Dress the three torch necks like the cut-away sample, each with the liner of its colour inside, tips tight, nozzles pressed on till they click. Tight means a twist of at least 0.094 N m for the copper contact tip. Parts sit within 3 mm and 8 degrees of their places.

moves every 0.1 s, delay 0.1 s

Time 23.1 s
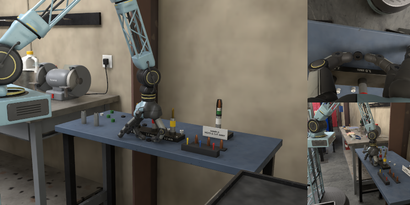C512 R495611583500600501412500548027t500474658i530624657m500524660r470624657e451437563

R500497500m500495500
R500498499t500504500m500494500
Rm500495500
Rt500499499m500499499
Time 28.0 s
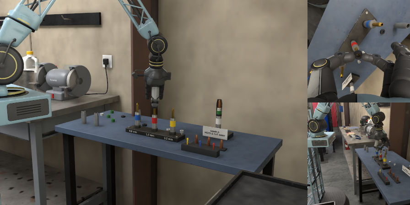C512 R501576603497597522499478598016t500478658i530595676m500518660r470598676e434422558

R500503500498500500500
R500502501498501500500
R500501501496501500500
R500501502495500500500t500503499m500492496r500499500
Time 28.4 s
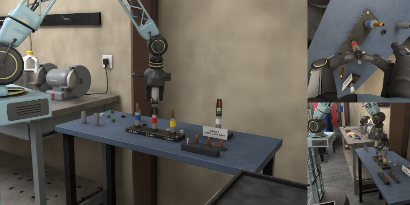C512 R501577603497598519500481598016t500479658i530595676m500518660r470598676e433422561

R500502503493499500500
R499503502492500500500
R499503501492500500500r500498501
R500503501493500500500
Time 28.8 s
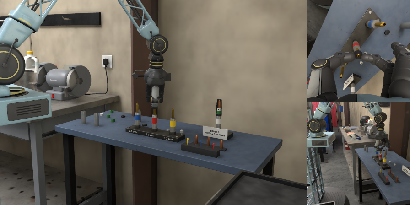C512 R501578604497599510500490600016t500478658i530595676m500517660r470596676e432424568

R500505500
R500506500
R500506500
R500505499
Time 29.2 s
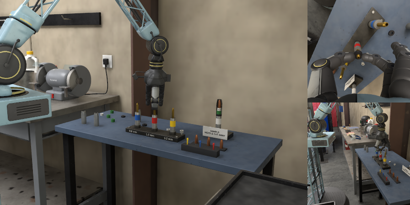C512 R501580604497600505500495600016t500478658i530595676m500517660r470594677e432425571

R499506500
R499506500
R500506500
R500506499
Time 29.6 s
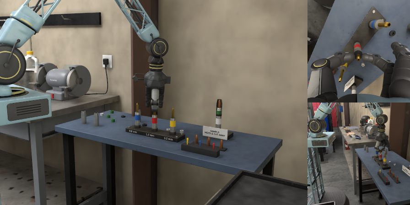C512 R501582604497600505500495600016t500478658i530595676m500517660r470594677e433426572

R500505499
R500505500t500503499m500495498
R499506500t500501499m500498499
R500506500t500499500m500501500
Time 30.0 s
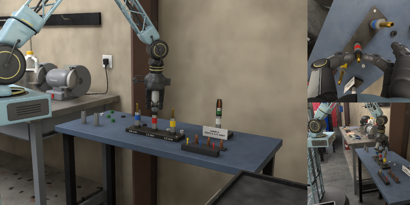C512 R501585604497600505500495600016t500478658i530595676m500517660r470594677e435427572

hold
Rt500498500m500501500
Rt500496500i500513493m500505500r500514493
Rt500493500i500517491m500508500r500522487
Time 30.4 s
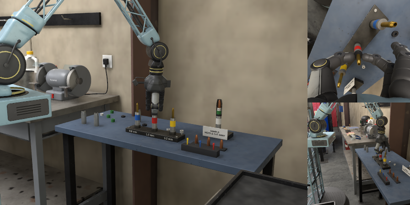C512 R501585604497600505500495600018t500477658i530596676m500518660r470595676e435428572

Ri500516490m500508500r500520487
Ri500515490r500515488
Ri500512491r500510492
Rt500499500i500509493r500507494
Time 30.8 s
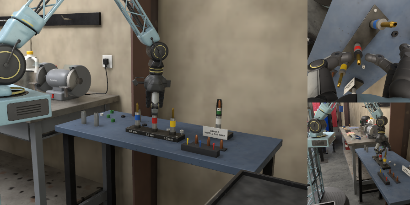C512 R501585604497600505500495600032t500471658i530618663m500527660r470619661e435428572

R500499500i500505496
R500493500
R500485500r500501499
R500474501
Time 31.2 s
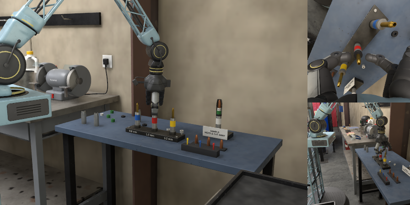C512 R501584604497600505500495600034t500470658i530624658m500527660r470624657e434426572

R500467503i500501499
R502466507
R503471511
R505481516
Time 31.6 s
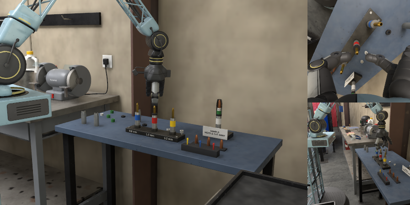C512 R502570606497600505500495600034t500470658i530623658m500527660r470624657e427422569

R505492520500502500500
R507505525499512500500i500502498
R506514528498523501500e503516531
R505518527498532501500e500518536
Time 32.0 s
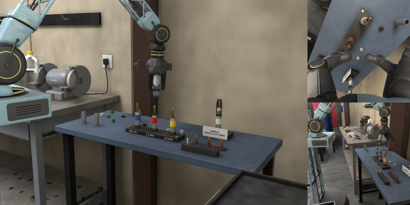C512 R504569614497600505510496599034t500470658i530623658m500527660r470624657e428425576

R502518523498537500500e497517535
R499517519498539500500
R498517519498539499500
R495517520498539499500
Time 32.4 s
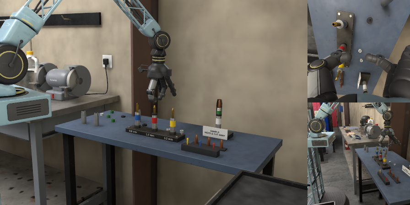C512 R505576623498600503558499581034t500470658i530623659m500527660r470624657e426431589

R491518520498537499500
R485522522498532499500
R480526524499525499500
R474530526500514500500
